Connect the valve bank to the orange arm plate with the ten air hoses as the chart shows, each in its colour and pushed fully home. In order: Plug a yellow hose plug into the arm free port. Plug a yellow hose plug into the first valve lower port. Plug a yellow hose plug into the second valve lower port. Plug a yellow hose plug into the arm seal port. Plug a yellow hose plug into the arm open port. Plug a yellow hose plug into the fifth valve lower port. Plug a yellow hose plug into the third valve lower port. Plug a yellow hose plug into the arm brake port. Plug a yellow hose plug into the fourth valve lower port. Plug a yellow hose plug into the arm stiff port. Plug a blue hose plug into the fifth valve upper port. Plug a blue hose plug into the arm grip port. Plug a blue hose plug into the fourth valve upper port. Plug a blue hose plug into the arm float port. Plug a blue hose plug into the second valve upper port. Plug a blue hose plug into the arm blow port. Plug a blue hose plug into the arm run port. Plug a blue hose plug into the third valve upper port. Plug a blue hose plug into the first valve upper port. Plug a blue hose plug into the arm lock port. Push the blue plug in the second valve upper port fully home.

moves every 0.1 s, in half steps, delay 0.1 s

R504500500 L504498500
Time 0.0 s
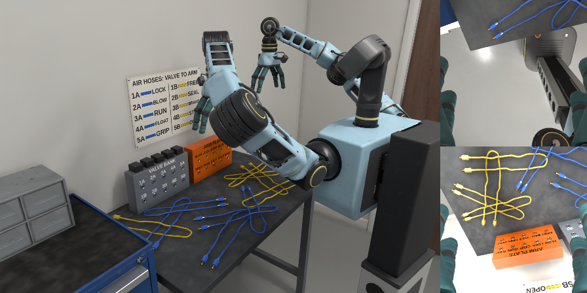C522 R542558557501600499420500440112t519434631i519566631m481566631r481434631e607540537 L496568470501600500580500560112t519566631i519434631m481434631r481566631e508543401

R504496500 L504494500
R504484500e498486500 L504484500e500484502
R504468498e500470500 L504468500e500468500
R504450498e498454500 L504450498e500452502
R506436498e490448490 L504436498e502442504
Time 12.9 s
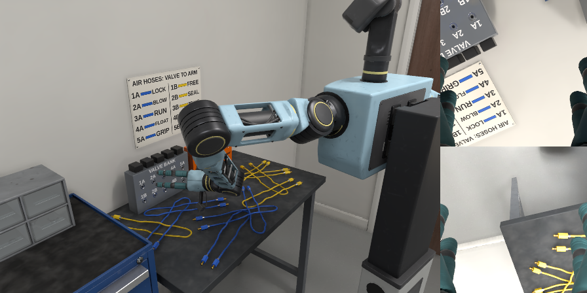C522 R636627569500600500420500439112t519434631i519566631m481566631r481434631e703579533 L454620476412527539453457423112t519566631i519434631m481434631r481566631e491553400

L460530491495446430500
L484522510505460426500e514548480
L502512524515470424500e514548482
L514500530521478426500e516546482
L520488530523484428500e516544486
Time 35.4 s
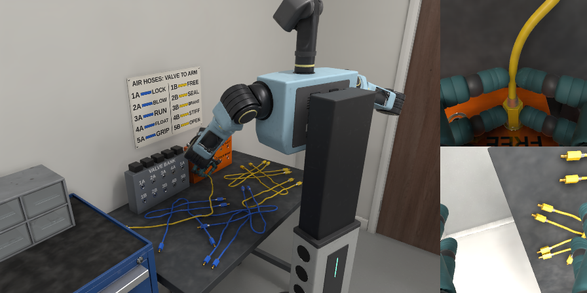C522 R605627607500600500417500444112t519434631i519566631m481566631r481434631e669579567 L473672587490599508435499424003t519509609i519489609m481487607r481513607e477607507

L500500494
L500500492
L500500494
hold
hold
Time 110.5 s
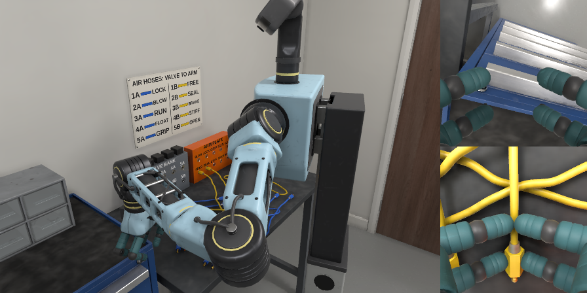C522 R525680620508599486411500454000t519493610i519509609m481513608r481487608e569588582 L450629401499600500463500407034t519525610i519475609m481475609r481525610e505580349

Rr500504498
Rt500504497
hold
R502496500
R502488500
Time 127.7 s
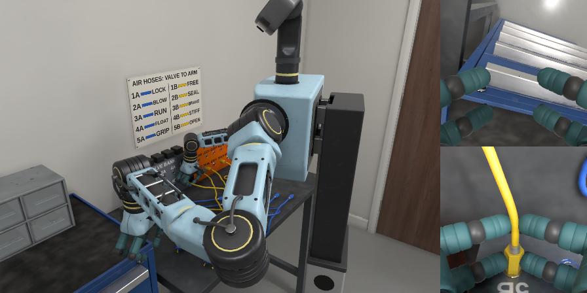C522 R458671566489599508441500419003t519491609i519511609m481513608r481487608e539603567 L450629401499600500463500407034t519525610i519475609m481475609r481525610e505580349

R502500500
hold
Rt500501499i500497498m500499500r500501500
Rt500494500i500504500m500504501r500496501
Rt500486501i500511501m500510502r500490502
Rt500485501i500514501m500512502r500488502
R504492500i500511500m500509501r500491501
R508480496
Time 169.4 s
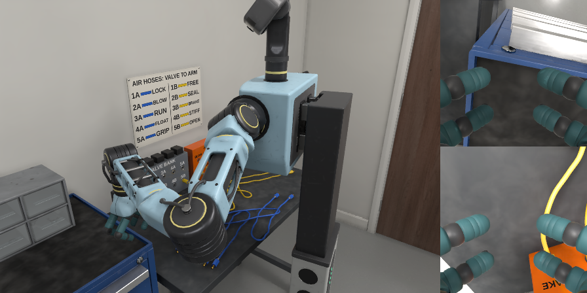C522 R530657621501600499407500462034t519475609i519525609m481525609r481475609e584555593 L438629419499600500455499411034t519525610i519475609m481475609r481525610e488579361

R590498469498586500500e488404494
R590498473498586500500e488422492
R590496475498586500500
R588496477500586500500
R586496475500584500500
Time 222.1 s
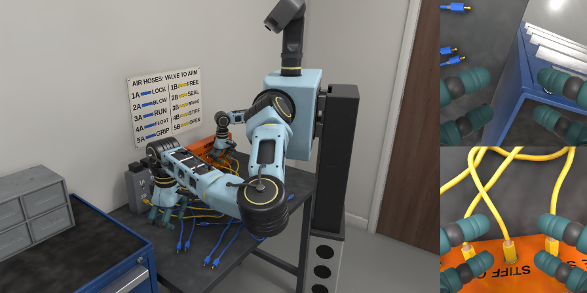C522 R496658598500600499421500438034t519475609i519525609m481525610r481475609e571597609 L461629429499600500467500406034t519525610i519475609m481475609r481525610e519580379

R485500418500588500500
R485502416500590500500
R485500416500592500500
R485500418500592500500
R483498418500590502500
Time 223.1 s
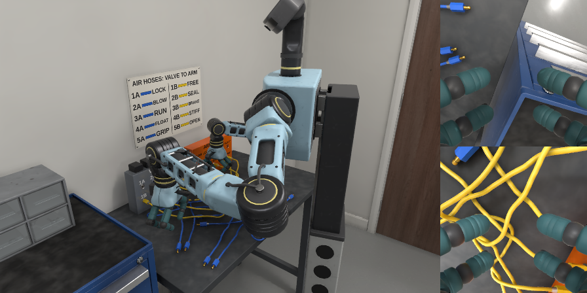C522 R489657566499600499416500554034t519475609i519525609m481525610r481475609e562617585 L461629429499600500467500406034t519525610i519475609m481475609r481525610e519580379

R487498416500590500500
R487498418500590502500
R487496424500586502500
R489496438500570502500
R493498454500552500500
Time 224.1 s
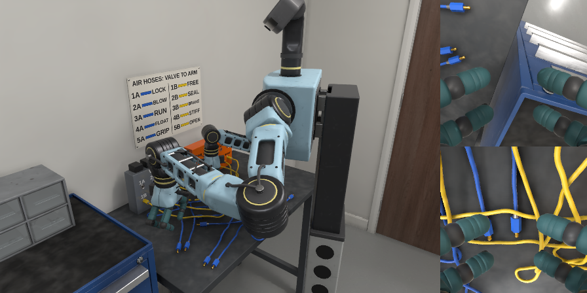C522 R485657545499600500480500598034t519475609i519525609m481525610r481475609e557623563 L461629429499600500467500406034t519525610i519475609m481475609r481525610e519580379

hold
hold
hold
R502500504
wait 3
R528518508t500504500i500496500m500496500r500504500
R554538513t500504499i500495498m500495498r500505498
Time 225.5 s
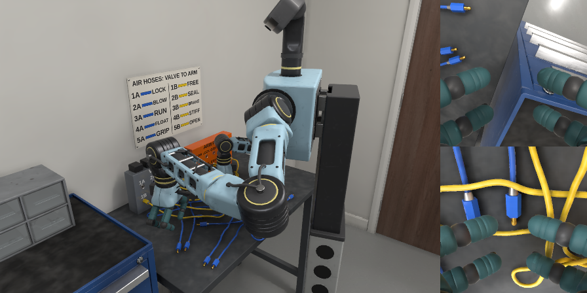C522 R499672549499600500478500598023t519480608i519519608m481519608r481481608e574623567 L462629429499600500467500406034t519525610i519475609m481475609r481525610e519580379

R504562502m500502501
R494540500
R488526500
R482514500m500502502
R474508498
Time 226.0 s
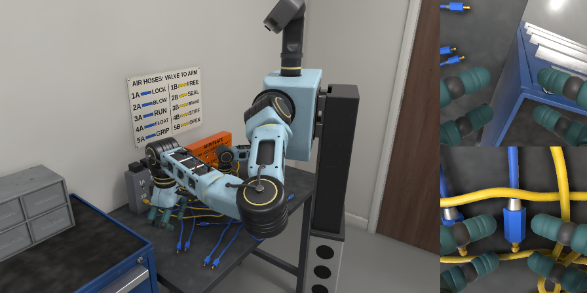C522 R498681549500600500478500598025t519480609i519521609m481520608r481479609e573623566 L461629429499600500467500406034t519525610i519475609m481475609r481525610e519580379

R468504494m500503502
R462504493m500503503
R460504491m500504503
R462504491m500504504
R474504492
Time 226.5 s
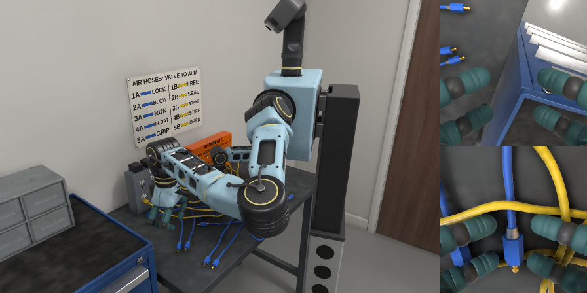C522 R492681547500600501478499598025t519480609i519521609m481519607r481479609e566624564 L462629429499600500467500406034t519525610i519475609m481475609r481525610e519580379

Rm500505504
Rm500505505
R496504500
Rm500505505
Rm500505505
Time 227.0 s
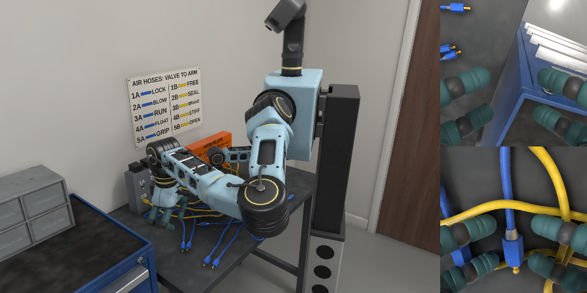C522 R490681547499600501478499598025t519480609i519521609m481520608r481479609e564624563 L462629429499600500467500406034t519525610i519475609m481475609r481525610e519580379

hold
Rm500506506
R498504500498500498500
R498504500500500484500
R496504500502500474500
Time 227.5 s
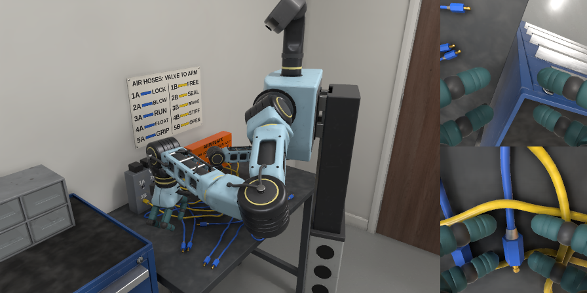C522 R490681547501600501479499598025t519480609i519521609m481520609r481479609e563624563 L462629429499600500467500406034t519525610i519475609m481475609r481525610e519580379

R488504500502498474500
R482502498500498482500m500506505
R478504498498496492500
R480504498498494502500t500499501
R486508498494492514500i500499500
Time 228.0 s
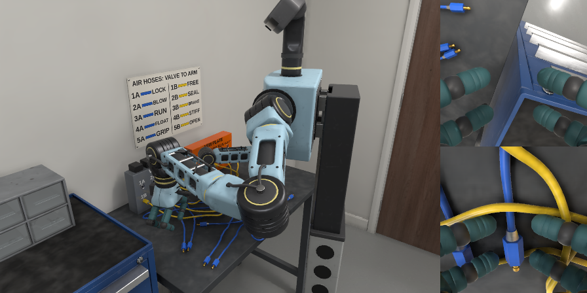C522 R487681546513599502478501597025t519480609i519521609m481521610r481479609e555623561 L462629429499600500467500406034t519525610i519475609m481475609r481525610e519580379

R490510500492490524500m500505503
R494510500t500499500
hold
hold
hold
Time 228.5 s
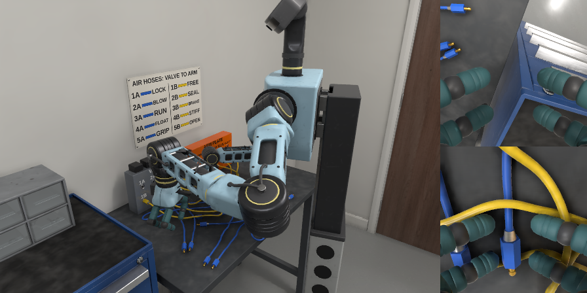C522 R486681546503600500474500597026t519479609i519521609m481521608r481479609e559623562 L462628429499600500467500406034t519525610i519475609m481475609r481525610e519580379

R496508500498498502500t500501500
hold
hold
R496510500t500505500i500495500m500499504r500505500
Rt500505500m500497502
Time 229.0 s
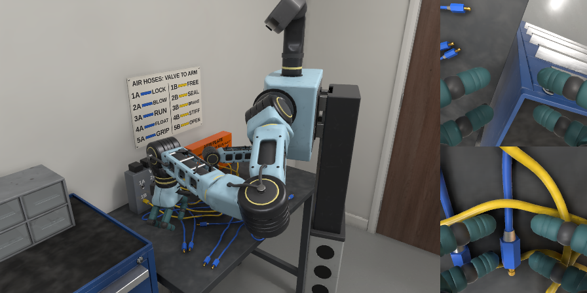C522 R486681546502600500474500597024t519480609i519520609m481520608r481480609e559623563 L462629429499600500467500406034t519525610i519475609m481475609r481525610e519580379

Rt500505500i500495500m500496501r500505500
Rt500505500i500495500m500502501r500499500
Rt500505500i500495500r500499500
Rt500505500i500494499m500503502
Rt500505500
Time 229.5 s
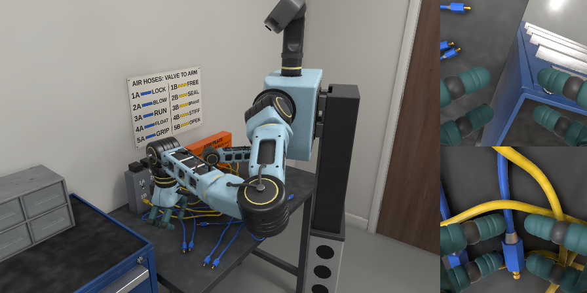C522 R486681546502600500474500596008t519489609i519514609m481519606r481482609e559623563 L462629429499600500467500406034t519525610i519475609m481475609r481525610e519580379

Rt500505500i500495500
Rt500505500i500495500m500503503
R500506500t500505500i500495500
R508504502t500502499i500495500
R520498506t500503497i500495497m500498501r500505498
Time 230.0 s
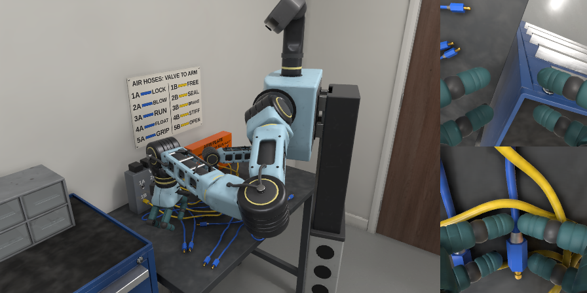C522 R486681546501600500473500596001t519493610i519511610m481520606r481482609e559624563 L462629429499600500467500406034t519525610i519475609m481475609r481525610e519580379

R542486509498500500500t500508493i500488490m500490496r500512492e542498519
R566472511t500512489i500483484m500484491r500518487
R588464505498502502500t500513488i500482483m500485490r500515488
R602466495498504502500t500513489i500482484r500513490
R612474480498506502500r500512491
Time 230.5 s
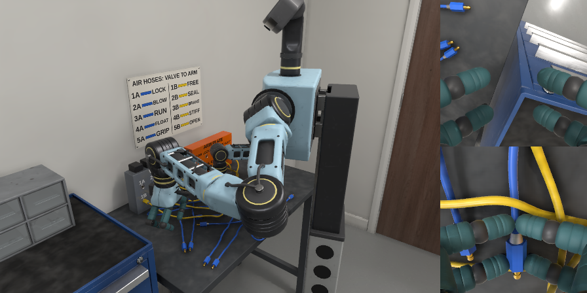C522 R498677547500600499474501597000t519493609i519509609m481515606r481489606e572623566 L461629429499600500467500406034t519525610i519475609m481475609r481525610e519580379

R614482470498508502500
R610488468498508502500
R596490471498508502500
R566492479m500487491
hold
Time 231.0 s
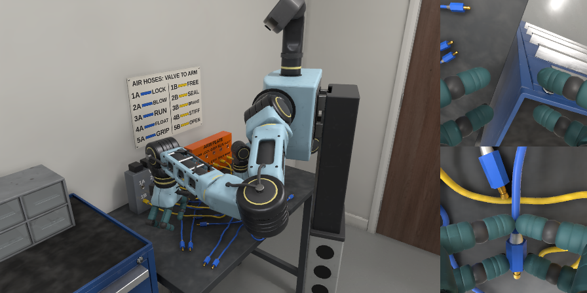C522 R518674542498600498479501598000t519494609i519509609m481515606r481489606e591618566 L461629429499600500467500406034t519525610i519475609m481475609r481525610e518580379

hold
Rt500512490i500483486m500488492r500511492
Rt500510492i500486489m500491494r500509494
Rt500508494i500489492m500494497r500506497
hold
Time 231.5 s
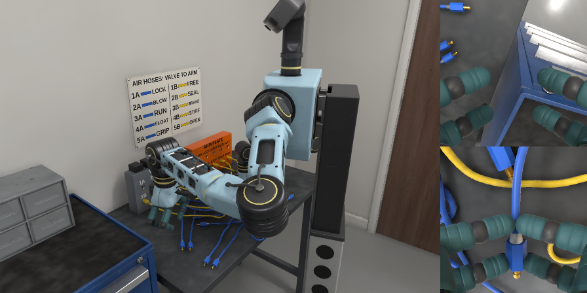C522 R519674541499600498479502598000t519493609i519509609m481516606r481489606e592618566 L461629429499600500467500406034t519525610i519475609m481475609r481525610e519580379

Rt500509494i500488491m500493496r500507496
Rt500509493i500487490m500492495r500508495
R504504502t500510493m500491494r500508494
R512524504502500500500t500510492i500486489m500490494r500509494
R520542506504500498500i500485488m500490493r500509493
R520546506t500511492m500489493r500510493e508494508
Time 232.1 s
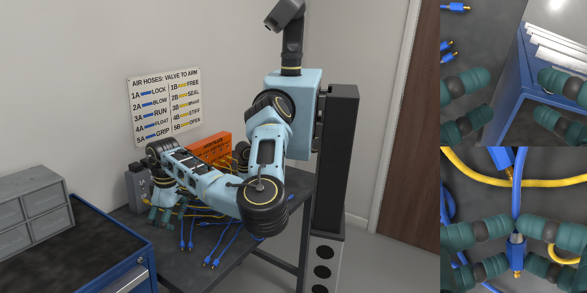C522 R520675541499600499479501598000t519494610i519509609m481515607r481489606e593618566 L461629429499600500467500406034t519525610i519475609m481475609r481525610e519580379

R514540504502500500500t500511491i500484487m500489492r500510492
R508526504i500485488m500490493r500510493
Rt500509494i500487491m500493496r500507496
Rt500507495i500490494m500496498r500504498
Rt500505497i500493496m500499500r500501500
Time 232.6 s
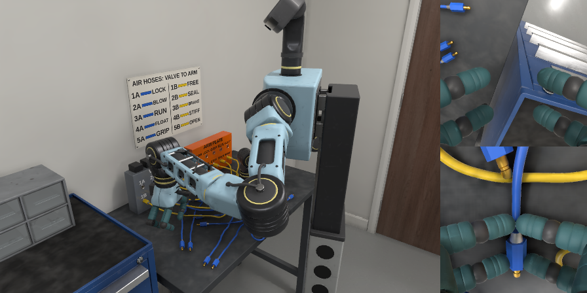C522 R522682542499600500479500598000t519494610i519510609m481516607r481489607e594617567 L461629429499600500467500406034t519525610i519475609m481475609r481525610e519579379

Ri500494497r500501500
Ri500494496r500501499
Ri500493495m500497498r500502498
Rt500506496i500492495r500503498
Rt500503497i500494496r500502499
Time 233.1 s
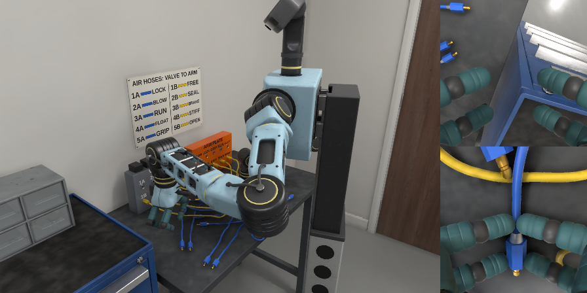C522 R522681542499600500479500598000t519494610i519510610m481516608r481488607e594617567 L461629429499600500467500406034t519525610i519475609m481475609r481525610e519579379

Rt500496498i500501498m500501500r500497500
Rt500488499i500509499m500504501r500493501
Rt500487500i500511500r500492501
Rt500489501i500511501m500504502r500493502
R502500500t500493501r500496501
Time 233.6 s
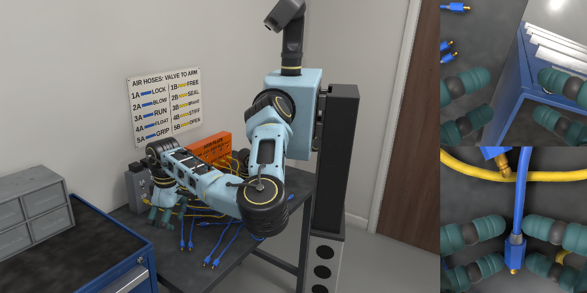C522 R522682542499600500479500598019t519483608i519517608m481519608r481482608e594617567 L461629429499600500467500406034t519525610i519475609m481475609r481525610e519579379

Ri500504501m500501501
Rt500497501r500498501
Rr500499501
Rm500501501
R496502500t500499501i500500501
R486504500t500501499i500498499m500498499r500502499
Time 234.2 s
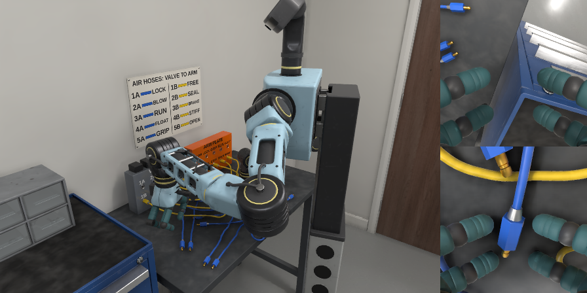C522 R522682542499600500479500598028t519478609i519522609m481520609r481479609e594617567 L461629429499600500467500406034t519525610i519475609m481475609r481525610e519579379

R482504500t500503498i500495497m500495497r500505497
Rt500505498i500493497m500493497r500507497
Ri500495498r500505498
Rt500499502i500503502m500504502r500496502
Rt500497503
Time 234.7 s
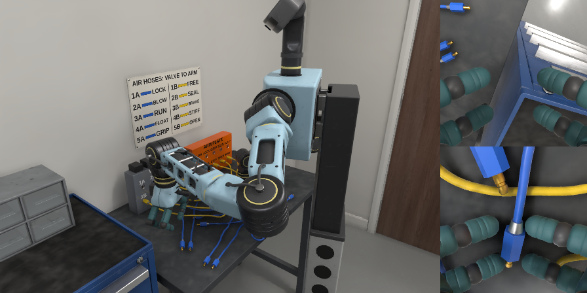C522 R519682542499600500479500598018t519482607i519516607m481515607r481484607e591618566 L461629429499600500467500406034t519525610i519475609m481475609r481525610e519579379

Rt500496503
hold
Rt500496502m500503501r500498501
R502504500500500498500t500504501i500496501m500496501r500504501
R498504498500504498500
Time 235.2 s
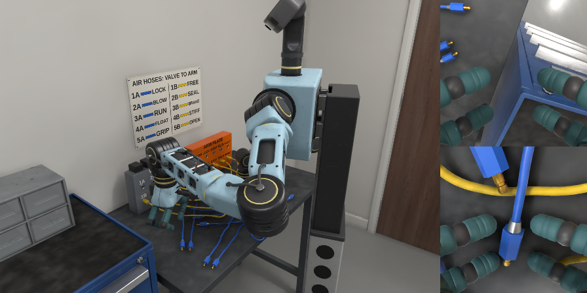C522 R519682542499600500479500598021t519481609i519519609m481519609r481481609e591618566 L461629429499600500467500406034t519525610i519475609m481475609r481525610e519579379

R494504498500510498500t500505500i500495500r500505500
R490504498500512500500t500505500i500495500m500495500r500505500
R488504498500514500500t500505500i500495500m500495500r500505500
Rt500504501i500496501r500505501
R494504500t500504501i500498501m500496501r500502501
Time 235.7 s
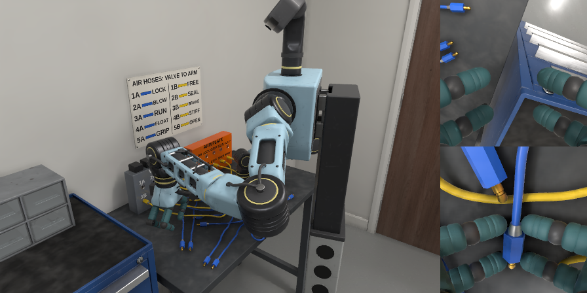C522 R518682541500600500486500599007t519489608i519512608m481512609r481488609e590619564 L461629429499600500467500406034t519525610i519475609m481475609r481525610e519579379

Rt500499500m500499500r500501500
Rt500505497i500492495m500492495r500508495
Rt500509493i500485489m500486489r500514489
R504504502t500512491i500483486m500483486r500517486
R514500504500498500500
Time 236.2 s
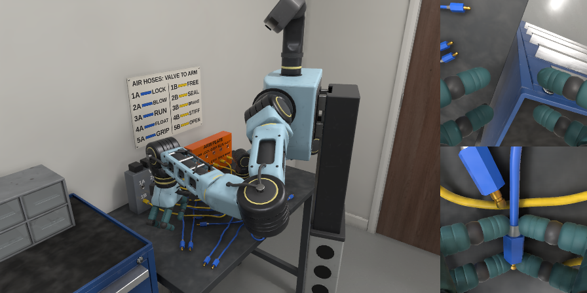C522 R517682541499600500487500599003t519491607i519510607m481508607r481491607e590619564 L461629429499600500467500406034t519525610i519475609m481475609r481525610e519579379

R530496506500496500500
R552490511500492500500
R570488515500490500500
R580488519500488500500
R580490519500488500500
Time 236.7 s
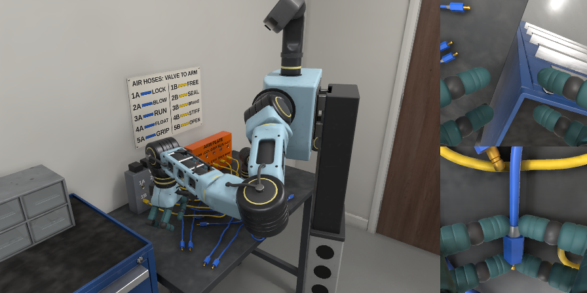C522 R527681543499600500482500598003t519491607i519510607m481508607r481491607e598614568 L461629429499600500467500406034t519525610i519475609m481475609r481525610e519579379

R568494515500488500500
R548498511
R518504504
R492510498500498498500
R474512494e472522494
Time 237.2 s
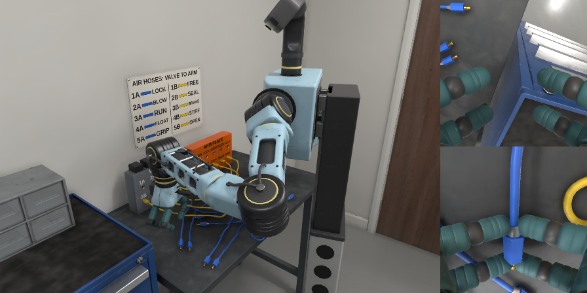C522 R535680545499600500477500597003t519491607i519510607m481508607r481492607e605610572 L462629429499600500467500406034t519525610i519475609m481475609r481525610e519579379

R468512492
hold
R488504498
hold
hold
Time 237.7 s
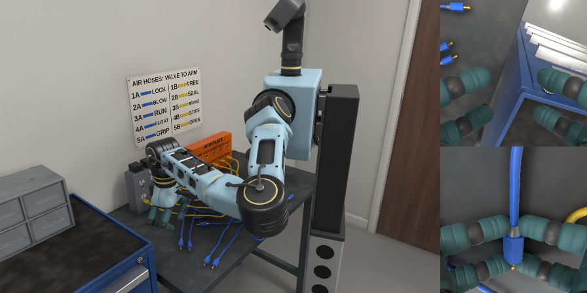C522 R531682544500600500477500597003t519491607i519510607m481508607r481492607e600613571 L461629429499600500467500406034t519525610i519475609m481475609r481525610e519580379

Ri500484487
Rt500508493i500487489m500488490r500512490
Rt500500498i500496496m500498497r500502497
Rt500491501i500507501m500509501r500491501
Rt500489502i500511502m500512502r500488502
Rt500489502i500512502m500513502r500487502
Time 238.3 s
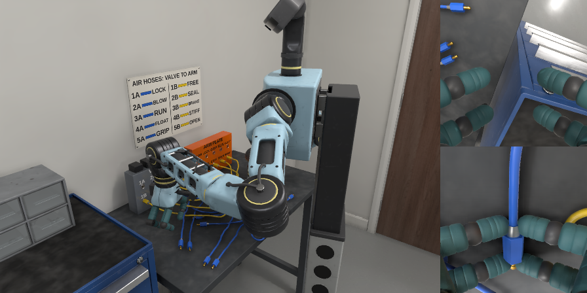C522 R531682544500600500477500597010t519486608i519513607m481512607r481487607e600613571 L461629429499600500467500406034t519525610i519475609m481475609r481525610e519580379

Rt500492501m500508501r500492501
Rt500494501i500506501m500503500r500497500
Ri500504501
Rt500499501i500501501m500499500r500501500
Rt500504499i500494498m500495498r500506498
R494502500t500508496i500489494m500490494r500510494
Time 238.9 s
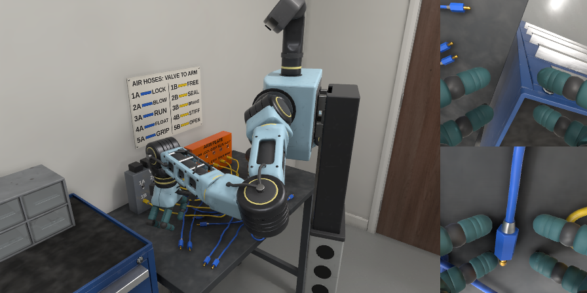C522 R531682544500600500477500597029t519477609i519522609m481521609r481479609e601613571 L461629429499600500467500406034t519525610i519475609m481475609r481525610e519580379

R482502498t500510495i500486492m500487492r500513492
R472500496500500502500t500499502i500503502m500504502r500496502
R466500494m500508505
R470498494i500511506r500490506
Ri500505503r500495503
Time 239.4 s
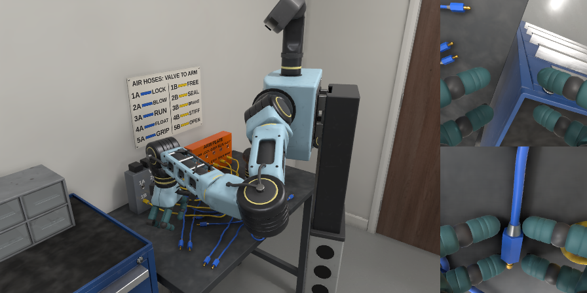C522 R526682543499600500477500597021t519481608i519518608m481518608r481482608e597615569 L461629429499600500467500406034t519525610i519475609m481475609r481525610e519580379

Rt500498501i500502501r500498501
Rt500498501
hold
hold
R492502500500510500500
R486502500500520500500
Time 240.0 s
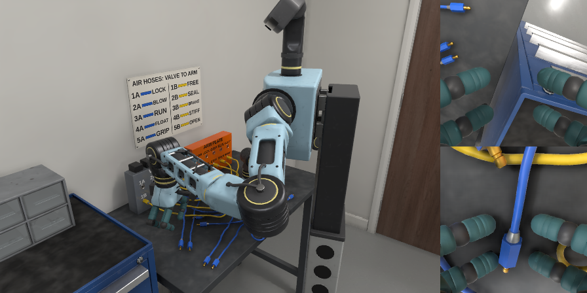C522 R525682543499600500477500597026t519479609i519521609m481521609r481479609e596616568 L461629429499600500467500406034t519525610i519475609m481475609r481525610e519580379

R478504498500528500500
R478504498500530500500
R482504500500522500500
R490504500500514500500r500500501
hold
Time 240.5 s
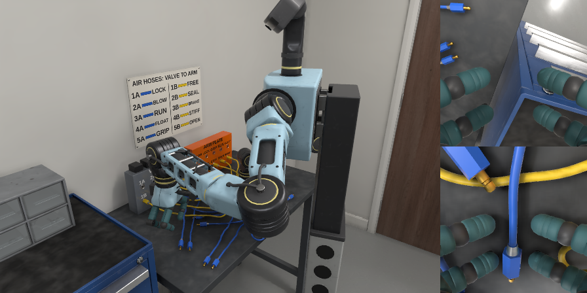C522 R521682542499600500493500600026t519479609i519521609m481521609r481479609e594618564 L461629429499600500467500406034t519525610i519475609m481475609r481525610e519580379

hold
hold
Rt500504501i500495501m500495501r500505501
Rt500505500i500495500m500495500r500505500
Rt500505500i500495500m500495500r500505500
